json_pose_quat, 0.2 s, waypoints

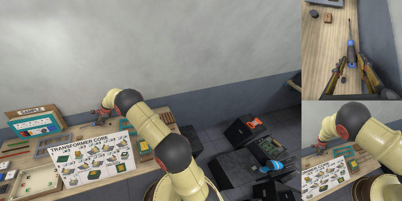R 678 448 788, 15 41 -90, 98 4 18, 40. Base. Camera 56 179 1684, 64 -15 -75, -22 -97 1
{"arm": {"position": [0.678, 0.448, 0.788], "rotation": [0.086, -0.660, -0.718, -0.204], "gripper": 0.040}, "base": [0.000, 0.000, 0.000]}

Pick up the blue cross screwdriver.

{"arm": {"position": [0.679, 0.448, 0.788], "rotation": [0.084, -0.660, -0.718, -0.205], "gripper": 0.035}}
